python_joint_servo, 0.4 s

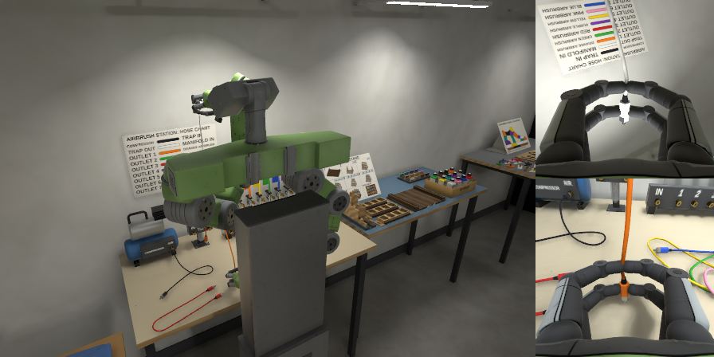R joints -87 -50 47 78 84 97 -21, 317 -15 56, 91 0 -42, 3 -100 6, 0, tips 18 -6 129, 18 4 129, -18 11 129, -18 -13 130. L joints -53 55 54 69 -15 -146 -51, 496 17 756, 86 34 -38, -21 92 34, 0, tips 19 8 131, 18 -6 131, -18 -11 129, -18 11 129. Torso joints 830. Base. Camera -754 381 982, 81 -43 -39, -48 -88 -3
right.servo_j([-1.525, -0.873, 0.819, 1.359, 1.466, 1.701, -0.363])
right.gripper.move(0.000)
right.move_thumb(0.018, -0.006, 0.129)
right.move_index(0.018, 0.004, 0.129)
right.move_middle(-0.018, 0.011, 0.129)
right.move_ring(-0.018, -0.013, 0.130)
left.servo_j([-0.926, 0.962, 0.948, 1.198, -0.263, -2.556, -0.883])
left.gripper.move(0.000)
left.move_thumb(0.019, 0.008, 0.131)
left.move_index(0.018, -0.006, 0.131)
left.move_middle(-0.018, -0.011, 0.129)
left.move_ring(-0.018, 0.011, 0.129)
torso.move(0.830)
base.move(0.000, 0.000, 0.000)

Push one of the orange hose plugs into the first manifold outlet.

right.servo_j([-1.524, -0.873, 0.818, 1.359, 1.466, 1.699, -0.361])
right.move_thumb(0.018, 0.010, 0.117)
right.move_index(0.018, -0.020, 0.110)
right.move_middle(-0.018, -0.013, 0.112)
right.move_ring(-0.018, 0.013, 0.111)
left.servo_j([-0.926, 0.998, 0.942, 1.168, -0.262, -2.558, -0.884])
left.move_thumb(0.019, -0.010, 0.116)
left.move_index(0.018, 0.021, 0.108)
left.move_middle(-0.018, 0.013, 0.112)
left.move_ring(-0.018, -0.014, 0.112)
